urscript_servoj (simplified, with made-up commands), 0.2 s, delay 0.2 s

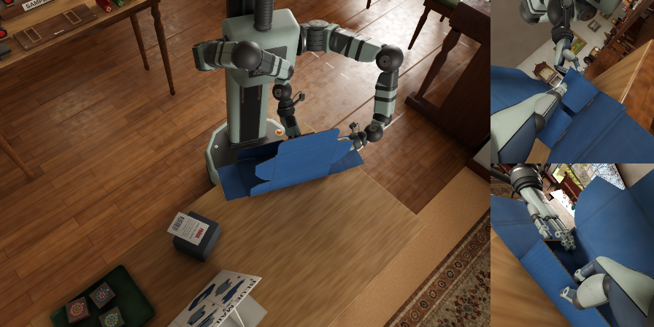R joints 130 -10 66 127 70 17 42, 387 28 832, 9 0 -100, 99 7 9, 0, tips 13 31 104, 17 40 105, 3 40 105, -10 40 102. L joints 109 36 8 92 -57 -37 -88, 451 137 784, 2 -56 -83, -2 83 -56, 25, tips 46 -87 62, 23 -120 81, 3 -129 85, -15 -121 82. Torso joints 605. Base. Camera 1161 -399 2017, -52 16 -84, 28 96 1
right: servoj([2.2760, -0.1812, 1.1475, 2.2224, 1.2173, 0.3047, 0.7361])
right: rq_move(255)
right: set_thumb([0.013, 0.031, 0.104])
right: set_index([0.017, 0.040, 0.105])
right: set_middle([0.003, 0.040, 0.105])
right: set_ring([-0.010, 0.040, 0.102])
left: servoj([1.9067, 0.6254, 0.1343, 1.6126, -0.9997, -0.6467, -1.5304])
left: rq_move(177)
left: set_thumb([0.046, -0.087, 0.062])
left: set_index([0.023, -0.120, 0.081])
left: set_middle([0.003, -0.129, 0.085])
left: set_ring([-0.015, -0.121, 0.082])
set_torso([0.605])
set_base([0.000, 0.000, 0.0000])

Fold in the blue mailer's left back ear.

right: servoj([2.2799, -0.1798, 1.1509, 2.2223, 1.2160, 0.2965, 0.7344])
right: set_thumb([0.013, 0.030, 0.104])
right: set_index([0.018, 0.041, 0.105])
right: set_middle([0.003, 0.041, 0.105])
right: set_ring([-0.010, 0.041, 0.102])
left: servoj([1.9047, 0.6166, 0.1246, 1.6131, -0.9881, -0.6441, -1.5419])
left: rq_move(189)
left: set_index([0.028, -0.113, 0.088])
left: set_middle([0.003, -0.129, 0.086])
left: set_ring([-0.018, -0.118, 0.085])
set_base([0.000, 0.000, -0.0001])
